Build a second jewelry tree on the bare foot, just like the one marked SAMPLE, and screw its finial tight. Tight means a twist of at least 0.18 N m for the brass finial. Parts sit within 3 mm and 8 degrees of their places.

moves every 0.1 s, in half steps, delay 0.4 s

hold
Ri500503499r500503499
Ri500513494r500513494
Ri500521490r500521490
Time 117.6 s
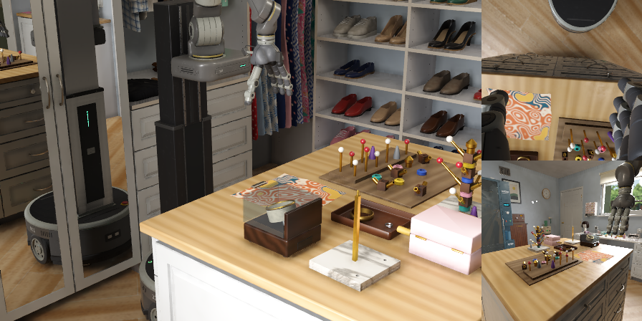C520 R521641811500600500568500574152t500408676i530590678m500590678r470590678e480512877

Ri500528482r500528482
Ri500521485r500521485
Ri500512490r500512490
hold
Ri500508494r500508494
Ri500507494r500507494
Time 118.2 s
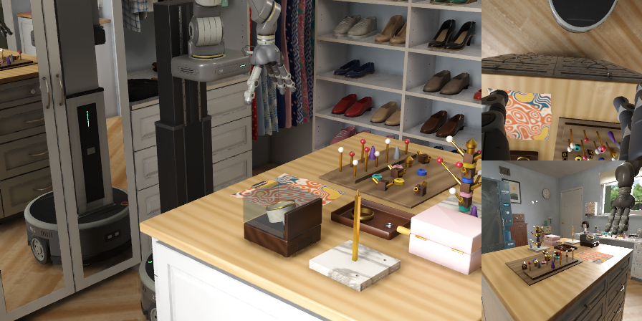C520 R521641811500600500568500574152t500407676i530616665m500590678r470616665e480512877

R500504500i500505496r500505496
R500518500i500503497r500503497e500518500
R500534500i500501499r500501499e500536502
R500546500e500544500
R500552500e502544494
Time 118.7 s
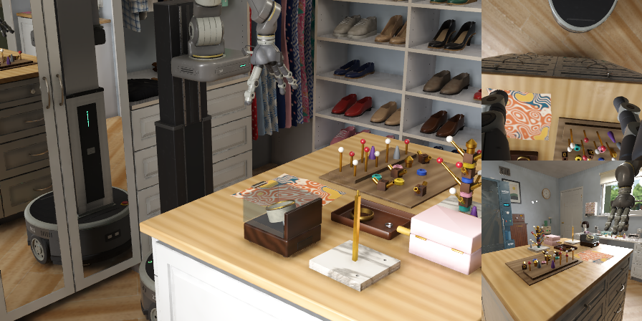C520 R521642811500600500568500574152t500407676i530624658m500590678r470624658e480512877

R500548500e502542496
R500540500e500540500
R500536500e498538502
R500534500e498538504
R500524500e498534508
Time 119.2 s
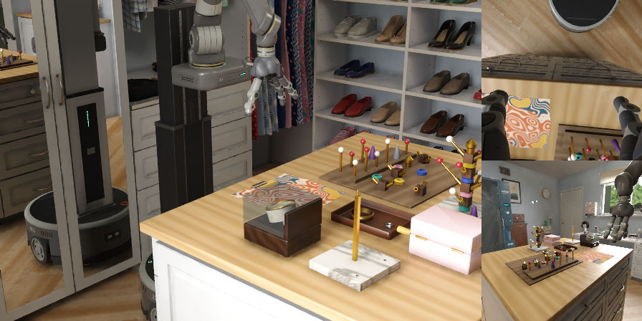C520 R521654811500600500568500574152t500407676i530625657m500590678r470625657e481523876

hold
hold
hold
hold
R500502500
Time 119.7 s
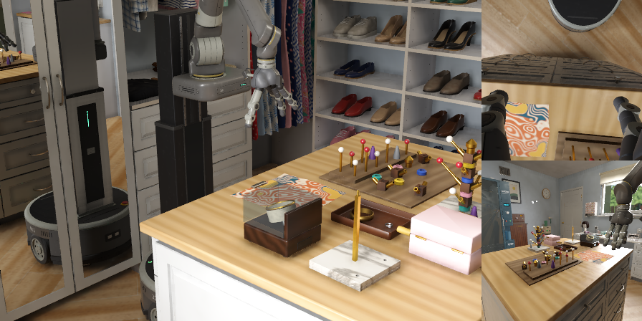C520 R521661811500600500568500574152t500407676i530625657m500590678r470625657e480532878

B500500499
B500500495
B501500487
B501500478
R498500498 B502500470
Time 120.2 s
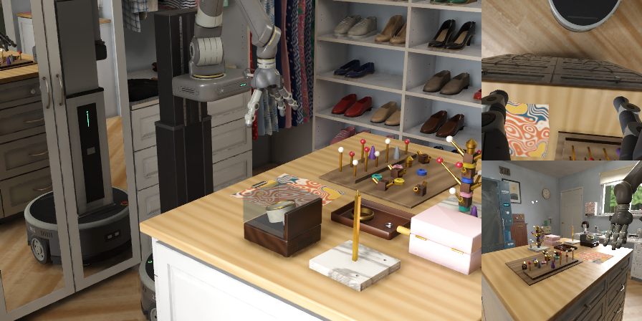C520 R521661811500600500568500573152t500407676i530625657m500590678r470625657e480532877

B502500463
B502500456
B503500449
R498500500 B503500443
B503500438
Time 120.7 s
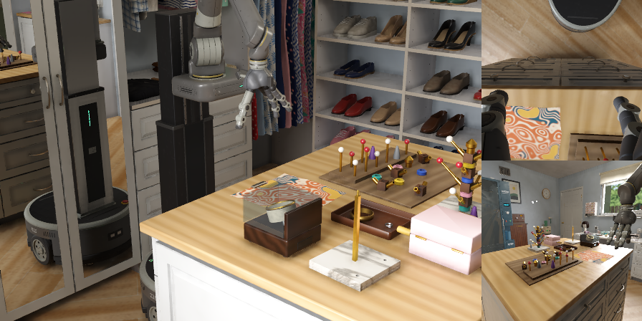C520 R511661804500600500574500567152t500407676i530625657m500590678r470625657e477532875

B504500432
B504500428
B504500425
B505500422
R498500500 B505500420
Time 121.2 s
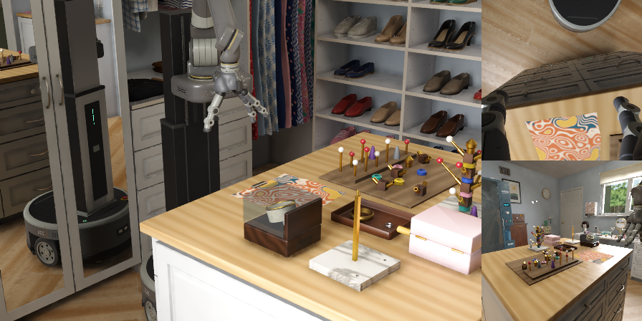C520 R480661793500600500589500546152t500407676i530625657m500590678r470625657e466532870

B504500419
B504500418
B505500418
B505500420
B504500422
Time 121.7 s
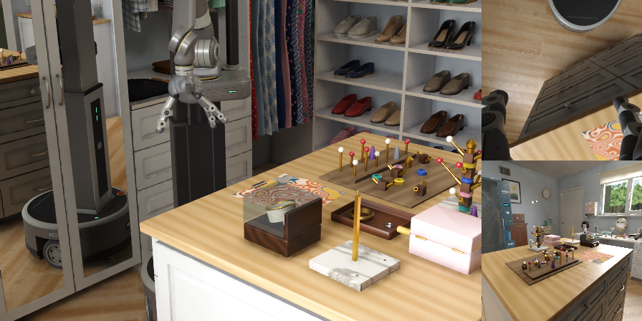C520 R441661789500600500598500517152t500407676i530625657m500590678r470625657e451532867

B504500425
B504500429
B504500434
R502500500 B504500439
B503500445
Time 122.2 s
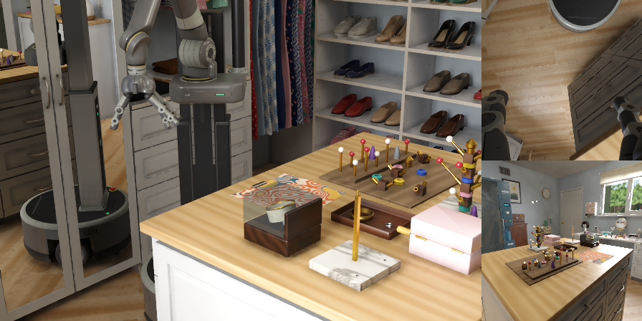C520 R404661798500600500599500488152t500407676i530625657m500590678r470625657e436532869

B503500451
B502500459
B502500466
R502500498 B502500474
B501500481
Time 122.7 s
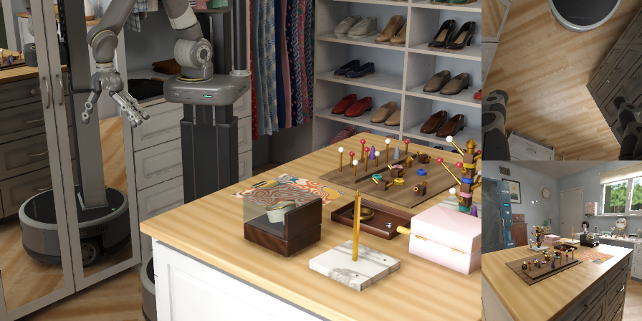C520 R381661809500600500595500468152t500407676i530625657m500590678r470625657e426532874

B500500489
B503500497
B514500501
B527500501
B532500499
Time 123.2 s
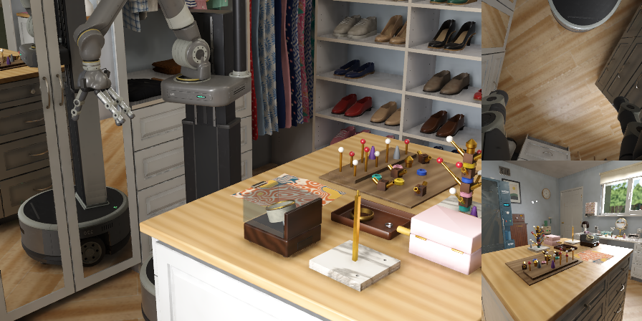C520 R371661816500600500591500459152t500407676i530625657m500590678r470625657e422532876

B525500498
R502498504 B512500499
B507500507
B512500520
R500502494 B521501533
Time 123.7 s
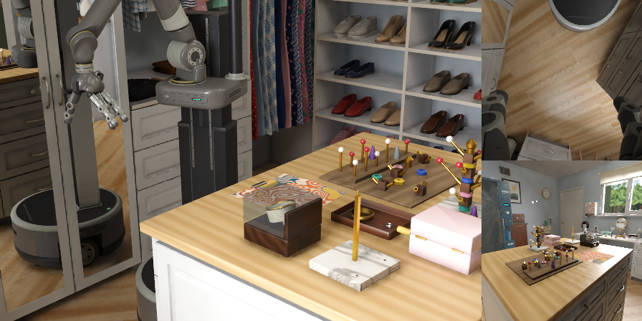C520 R366662803500600500591500460152t500407676i530625657m500590678r470625657e417532865

B529501543
R502500498 B536501551
R502498500 B542502560
B546503569
R502502496 B549503572
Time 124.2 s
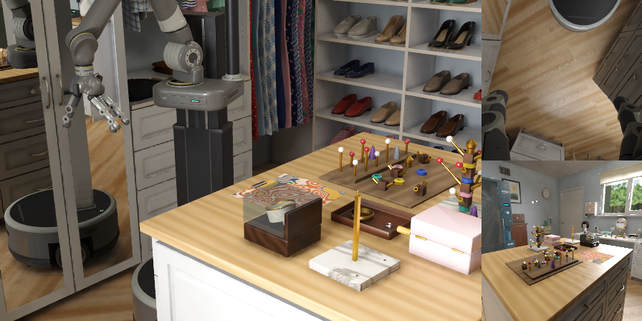C520 R373661788500600500595500468152t500407676i530625657m500590678r470625657e417532853

B551503573
B551503575
B549503573
B546503568
B542503562
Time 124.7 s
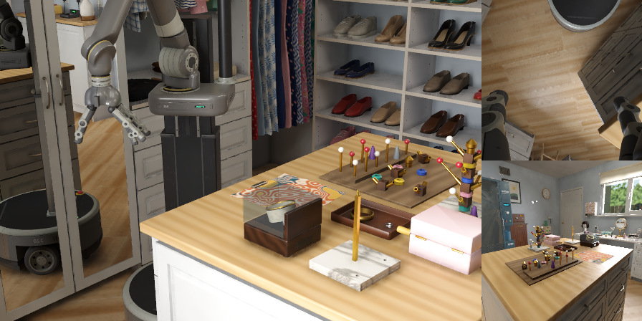C520 R401661743500600500600500497152t500407676i530625657m500590678r470625657e424532821

B537502553
B530502542
B522501532
B514501520
R496498504
